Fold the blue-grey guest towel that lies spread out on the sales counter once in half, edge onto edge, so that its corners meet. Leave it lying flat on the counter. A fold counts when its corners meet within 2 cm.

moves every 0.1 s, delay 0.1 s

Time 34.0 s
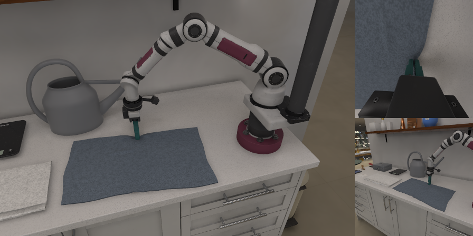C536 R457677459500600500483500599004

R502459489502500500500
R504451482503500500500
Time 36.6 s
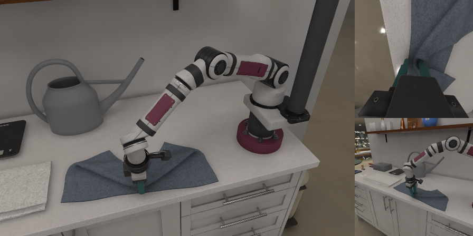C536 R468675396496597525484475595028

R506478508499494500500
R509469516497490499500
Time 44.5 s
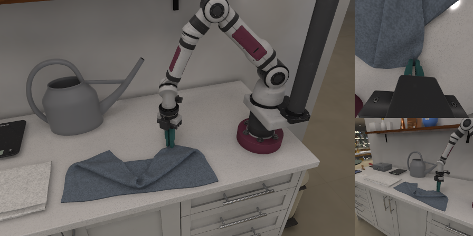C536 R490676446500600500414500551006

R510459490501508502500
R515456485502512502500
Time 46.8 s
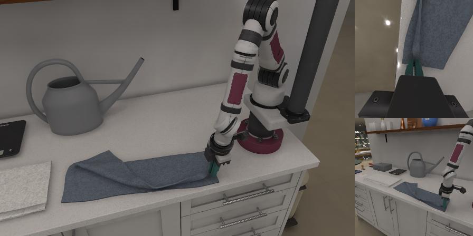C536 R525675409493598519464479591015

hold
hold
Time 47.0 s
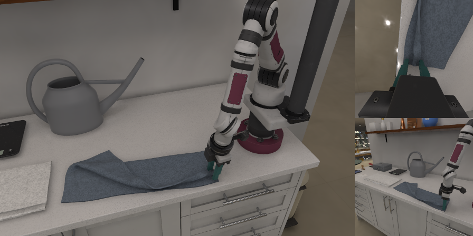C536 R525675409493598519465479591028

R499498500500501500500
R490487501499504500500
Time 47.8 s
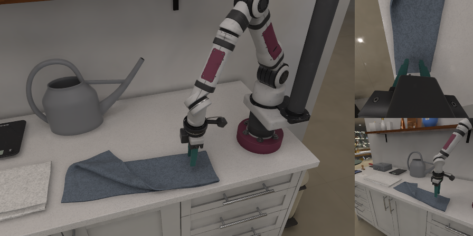C536 R505661413496599515487485598028

R448490515498518503500
R447493515497518504500
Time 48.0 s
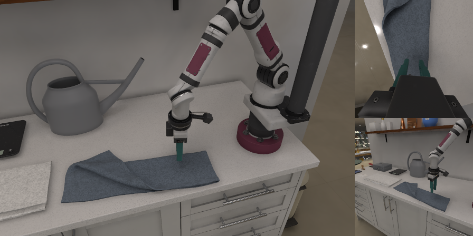C536 R492658417497599513503487599028

R448496516497518504500
R448499516498518504500
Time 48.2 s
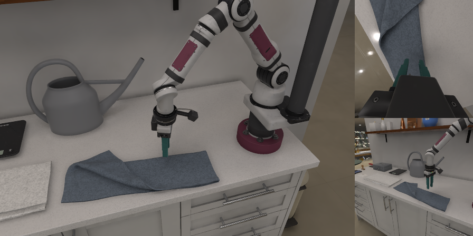C536 R482657420497599511516490598028

R448501515498518504500
R448503515498518504500
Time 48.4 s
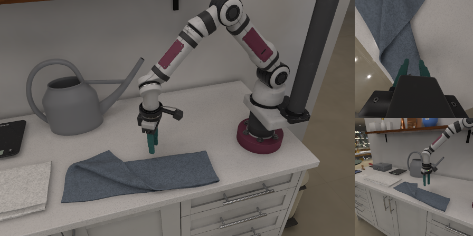C536 R474657423497599510526491596028

R448505515498518504500
R448507515498517505500
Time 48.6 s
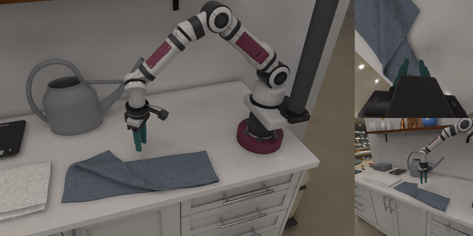C536 R461658427496600509541493591028

R448509515498517505500
R448513515498515505500
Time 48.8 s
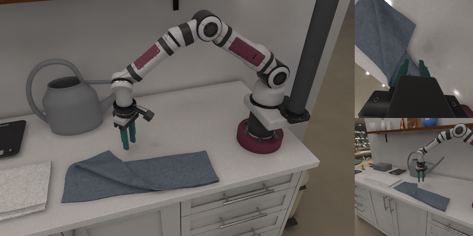C536 R453660429495600508549495587028

R450516515499513504500
R456516513499510504500
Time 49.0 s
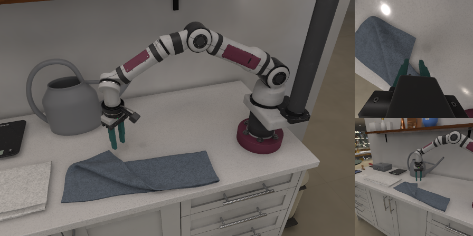C536 R443662432494600507558497581028

R464515510499507504500
R478509506500504503500
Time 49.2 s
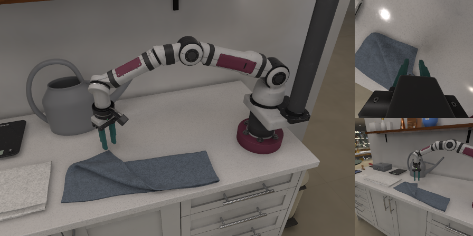C536 R434666435493600507564499577028

R491504502
hold
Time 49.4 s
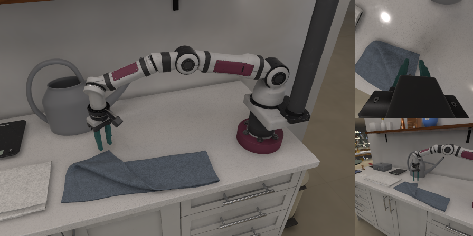C536 R431667436492599508565499576028

hold
R499511500
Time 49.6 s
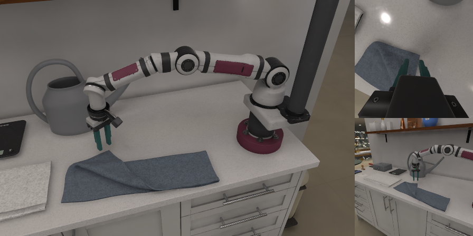C536 R431667436492599508565500576028

R499522500
R499527501
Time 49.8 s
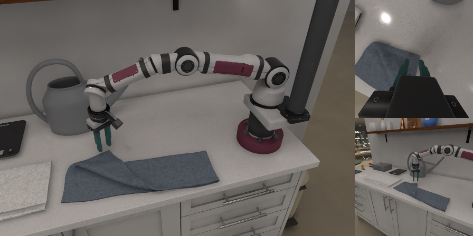C536 R431670436492599508565500576028

R498523501500501501491
R497514499
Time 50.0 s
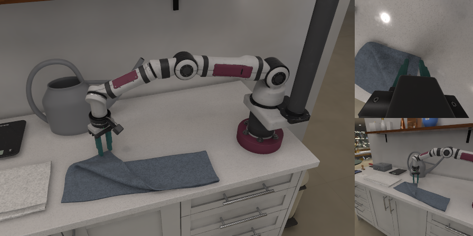C536 R430676436492599508565499576028

R497505496500500501482
R497502495
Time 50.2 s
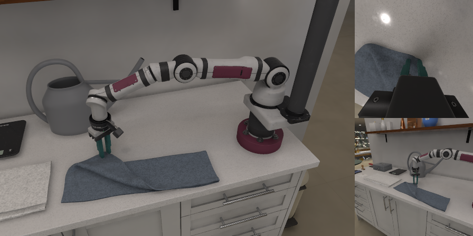C536 R429677435491599508566500575009

R497502495
hold
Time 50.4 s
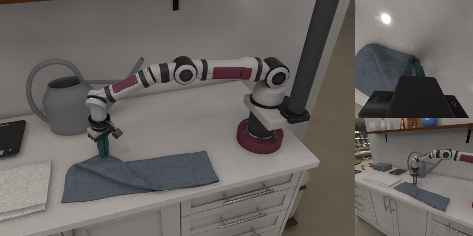C536 R429677434491599508566500575009

R499502499
hold
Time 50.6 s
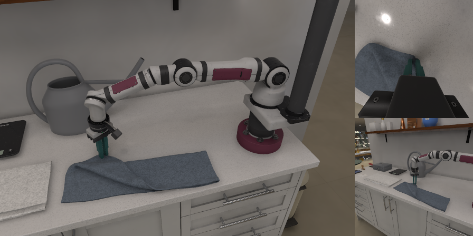C536 R429677434491599508566500575009

R500502500500500500495
hold
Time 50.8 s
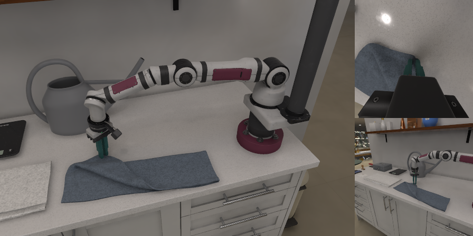C536 R429677434491599508566500575005

hold
hold
R499494498500499501500
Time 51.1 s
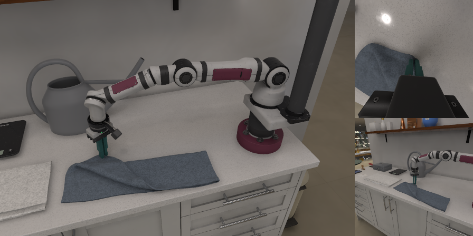C536 R429677434490599508566500575004

R498479496501497503500
R496465490502493505500
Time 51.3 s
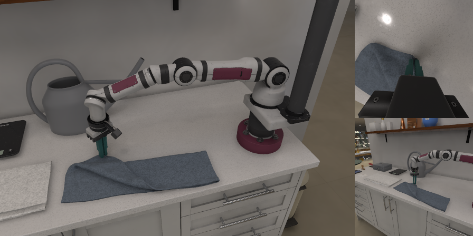C536 R428674433488599508564502576004

R494458484503489507500
R490460478504487509500
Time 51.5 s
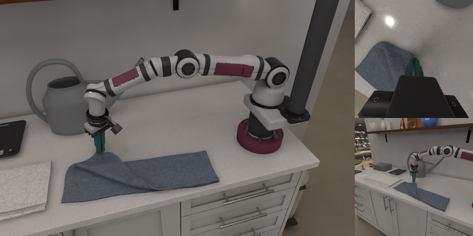C536 R427668431484598509560503580004

R488466472503486510500
R486475467502486511500
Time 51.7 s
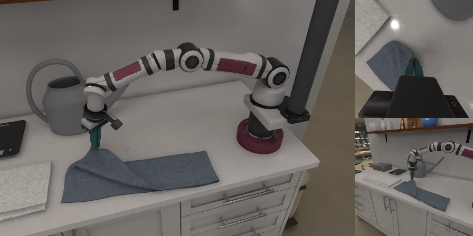C536 R424658425475596509550504587004

R483482464501486511500
R482491461501487512500
